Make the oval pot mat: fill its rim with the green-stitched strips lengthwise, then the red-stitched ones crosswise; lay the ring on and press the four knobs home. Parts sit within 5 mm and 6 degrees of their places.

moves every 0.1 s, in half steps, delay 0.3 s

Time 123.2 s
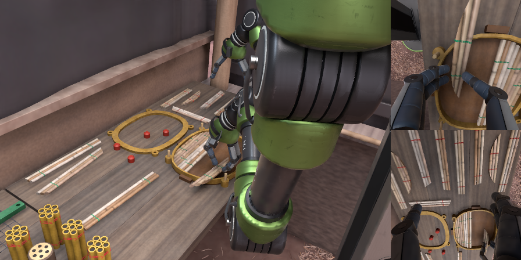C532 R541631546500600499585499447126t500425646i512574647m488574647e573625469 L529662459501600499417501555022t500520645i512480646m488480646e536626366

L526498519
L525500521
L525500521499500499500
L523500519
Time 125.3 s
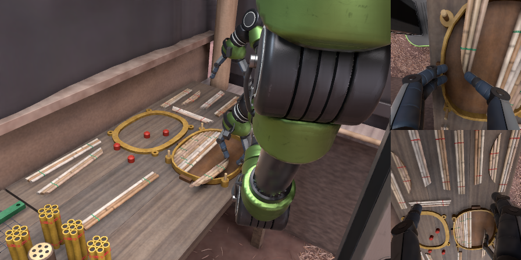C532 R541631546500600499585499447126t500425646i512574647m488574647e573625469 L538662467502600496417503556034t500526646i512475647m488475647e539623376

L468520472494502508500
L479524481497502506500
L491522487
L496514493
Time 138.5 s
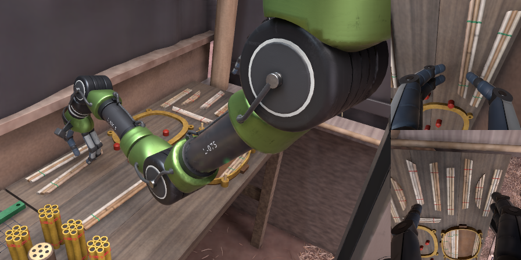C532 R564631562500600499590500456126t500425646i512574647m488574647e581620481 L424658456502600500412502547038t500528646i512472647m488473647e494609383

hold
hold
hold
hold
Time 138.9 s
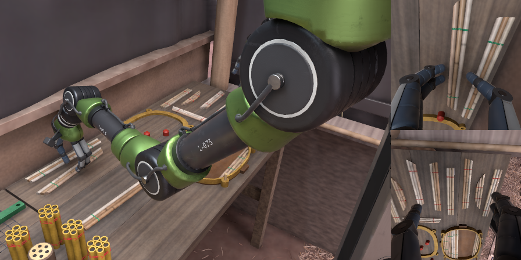C532 R564631562500600499590500456126t500425646i512574647m488574647e581620481 L419664456500600500412500547038t500528646i512472647m488473647e492608383

hold
L503512497
L503524497
L503528497
L502520496
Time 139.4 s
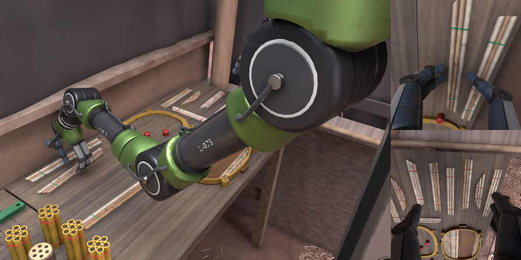C532 R564631562500600499590500456126t500425646i512574647m488574647e581620481 L419664456500600500412500547038t500528646i512472647m488473647e493608383

hold
hold
hold
Lt500496500i500505500m500505500
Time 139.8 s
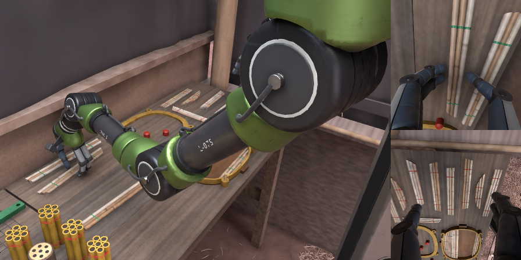C532 R564631562500600499590500456126t500425646i512574647m488574647e581620481 L419668456500600501412500547038t500528646i512472647m488473647e493608383

Lt500495500
Lt500495500
Lt500498500i500502500m500502500
Lt500496499i500503499m500503499
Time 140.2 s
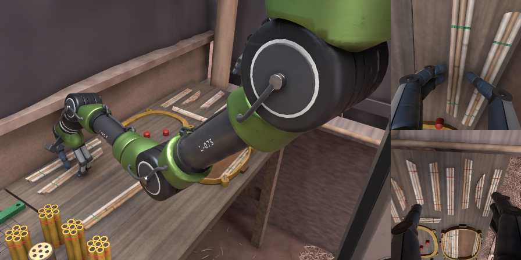C532 R564631562500600499590500456126t500425646i512574647m488574647e581620481 L419668456500600501412500547034t500526646i512475647m488475647e493608383

hold
L502504496500500500500
hold
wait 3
L503498494
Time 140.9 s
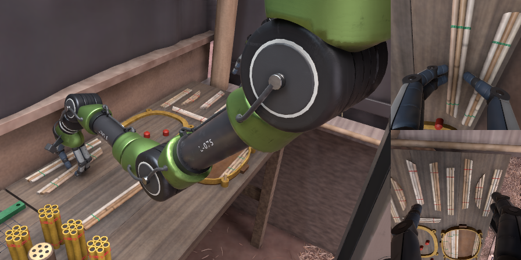C532 R564631562500600499590500456126t500425646i512574647m488574647e581620481 L419668456500600501412499547027t500523645i512478646m488478646e493609383

L503496494
L504490493
L507484493
L510480493
L514480492
L519480491
L523482489
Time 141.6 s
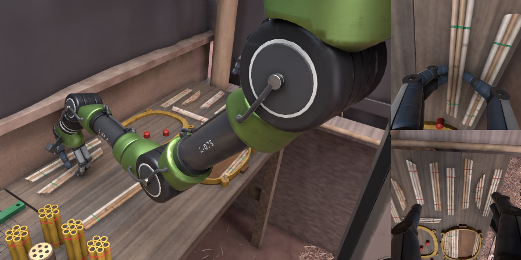C532 R564631562500600499590500456126t500425646i512574647m488574647e581620481 L420667455500600501412500547027t500522645i512478646m488478646e493610382

L526482487
L527484485
L527486485
L529488487
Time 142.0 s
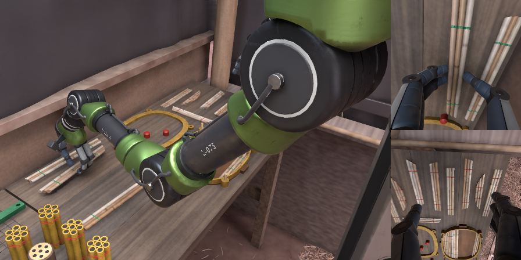C532 R564631562500600499590500456126t500425646i512574647m488574647e581620481 L423664454500600501412500547027t500522645i512478646m488478646e496612381

L527490488
L527492488
L529496487
L529496487
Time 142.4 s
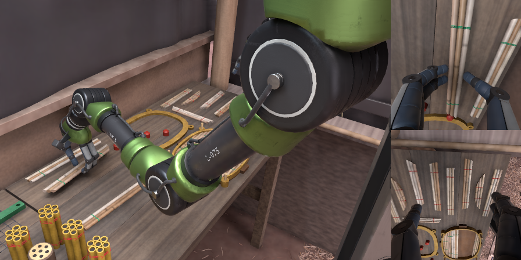C532 R564631562500600499590500456126t500425646i512574647m488574647e581620481 L427662452500600501412499547027t500522645i512478646m488478646e499614378

L530498485500502500500
L529498487
L530500488
L532500487
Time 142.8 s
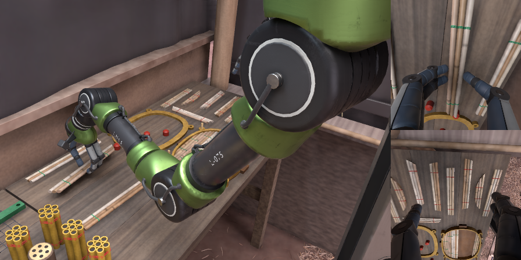C532 R564631562500600499590500456126t500425646i512574647m488574647e581620481 L431662451500600501412500547027t500522645i512478646m488478646e502617376

L530500488
L529500487
L529500487
L529498487
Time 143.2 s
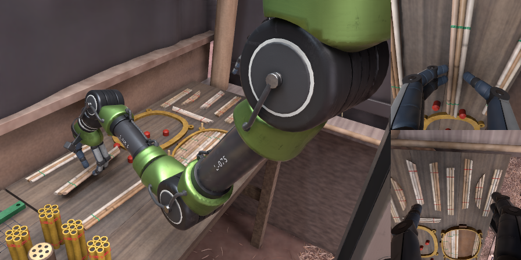C532 R564631562500600499590500456126t500425646i512574647m488574647e581620481 L436662449500600501412499547027t500522645i512478646m488478646e505619374

L532500487
L532498487
L533498488
L533498488
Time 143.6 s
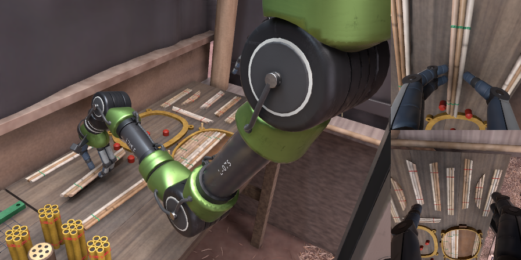C532 R564631562500600499590500456126t500425646i512574647m488574647e581620481 L440662447500600501412499547027t500522645i512478646m488478646e508621371

L530498488
L529498487
L527500485
L529500487500502500500
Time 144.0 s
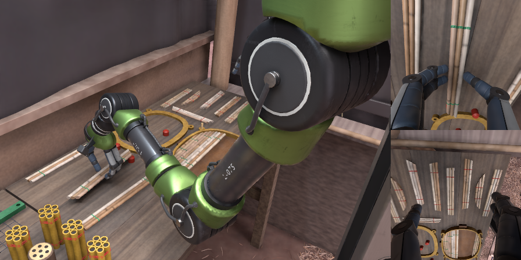C532 R564631562500600499590500456126t500425646i512574647m488574647e581620481 L445662446500600501412499548027t500522645i512478646m488478646e511623369

L530500485
L530498485
L527498485
L527496485
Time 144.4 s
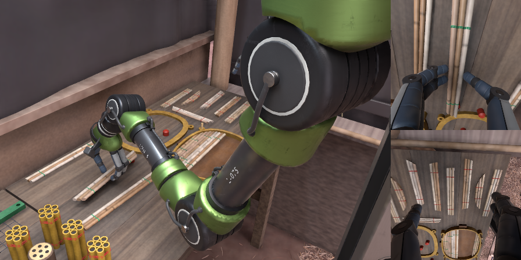C532 R564631562500600499590500456126t500425646i512574647m488574647e581620481 L449662444500600501412499548027t500522645i512478646m488478646e514624366

L529498487
L530498488
L530500488
L532500487
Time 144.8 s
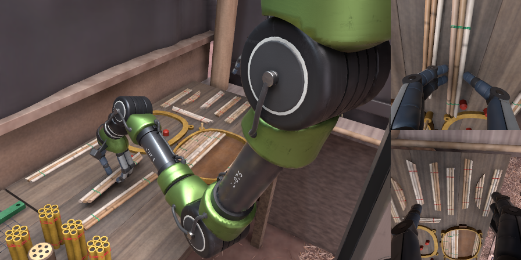C532 R564631562500600499590500456126t500425646i512574647m488574647e581620481 L454662442500600501412499548027t500522645i512478646m488478646e516626364

L532498487
L532498487
L532498487
L532498487
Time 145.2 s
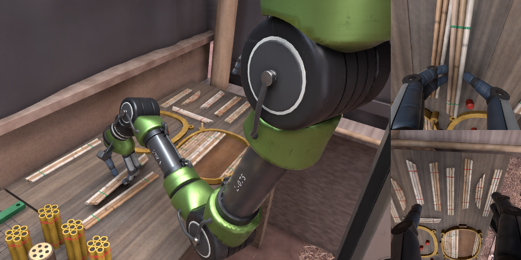C532 R564631562500600499590500456126t500425646i512574647m488574647e581620481 L458662441500600501412499548027t500522645i512478646m488478646e519627361

L530498488
L530500485
L529500487
L529500487500502500500
